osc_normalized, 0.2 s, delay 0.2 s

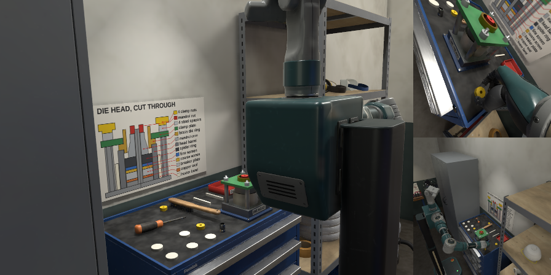R 405 -489 44, 0 0 -100, 80 60 0, 11, tips 15 28 124, 16 65 125, 6 44 69, -10 40 60, -21 40 55. Base. Camera -296 634 496, 69 -70 -16, -72 -70 -4

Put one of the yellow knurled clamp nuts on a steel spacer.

[0.009, 0.154, 0.246, -0.005, 0.000, 0.466, 1.00, 0.000, 0.000, 0.000, 0.000, 0.000, 0.000, 0.000, 0.000, -0.009, 0.000, 0.000, 0.000, 0.000, 0.001, -0.006, 0.000, 0.000, 0.000]
